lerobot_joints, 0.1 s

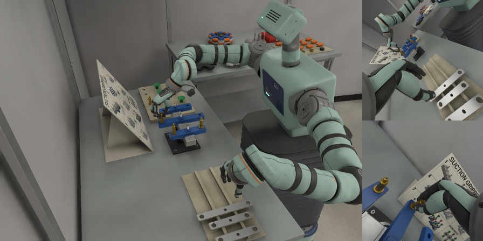R joints 101 34 -63 90 90 -107 101, 588 17 135, 4 -3 -100, 99 12 3, 6, tips 12 30 105, 17 50 106, 4 48 106. L joints 35 85 3 89 164 -124 -20, 439 421 143, 0 0 -100, -13 99 0, 44, tips 13 -11 105, 17 -67 106, 3 -68 105. Torso joints 180. Base. Camera 656 911 750, -13 -80 -58, -98 18 -3
{"right_j1.pos": 100.8, "right_j2.pos": 33.8, "right_j3.pos": -62.7, "right_j4.pos": 89.9, "right_j5.pos": 89.9, "right_j6.pos": -106.7, "right_j7.pos": 101.1, "right_grip.pos": 8, "right_thumb_x.pos": 12.3, "right_thumb_y.pos": 30.0, "right_thumb_z.pos": 104.7, "right_index_x.pos": 17.3, "right_index_y.pos": 49.7, "right_index_z.pos": 105.8, "right_middle_x.pos": 4.1, "right_middle_y.pos": 48.5, "right_middle_z.pos": 105.7, "left_j1.pos": 34.7, "left_j2.pos": 85.1, "left_j3.pos": 2.7, "left_j4.pos": 88.8, "left_j5.pos": 164.2, "left_j6.pos": -123.7, "left_j7.pos": -20.2, "left_grip.pos": 54, "left_thumb_x.pos": 13.0, "left_thumb_y.pos": -11.0, "left_thumb_z.pos": 104.8, "left_index_x.pos": 17.5, "left_index_y.pos": -66.8, "left_index_z.pos": 105.6, "left_middle_x.pos": 3.0, "left_middle_y.pos": -67.6, "left_middle_z.pos": 105.3, "t1.pos": 179.7, "forward.pos": 0.0, "left.pos": 0.0, "turn_left.pos": 0.0}

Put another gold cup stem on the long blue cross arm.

{"right_j1.pos": 100.9, "right_j2.pos": 33.5, "right_j3.pos": -63.1, "right_j4.pos": 89.5, "right_j5.pos": 90.1, "right_j6.pos": -107.0, "right_j7.pos": 101.1, "right_grip.pos": 0, "right_thumb_x.pos": 12.9, "right_thumb_y.pos": 36.3, "right_thumb_z.pos": 102.9, "right_index_x.pos": 17.0, "right_index_y.pos": 46.5, "right_index_z.pos": 104.8, "right_middle_x.pos": 3.4, "right_middle_y.pos": 46.3, "right_middle_z.pos": 104.4, "left_j1.pos": 34.7, "left_j2.pos": 85.1, "left_j3.pos": 2.8, "left_j4.pos": 88.8, "left_j5.pos": 164.3, "left_j6.pos": -123.8, "left_j7.pos": -20.3, "left_grip.pos": 55, "left_thumb_x.pos": 13.1, "left_thumb_y.pos": -11.0, "left_thumb_z.pos": 104.8, "left_index_x.pos": 17.4, "left_index_y.pos": -66.5, "left_index_z.pos": 105.6, "left_middle_x.pos": 3.0, "left_middle_y.pos": -67.6, "left_middle_z.pos": 105.3, "t1.pos": 179.7, "forward.pos": 0.1, "left.pos": -0.2, "turn_left.pos": 0.0}
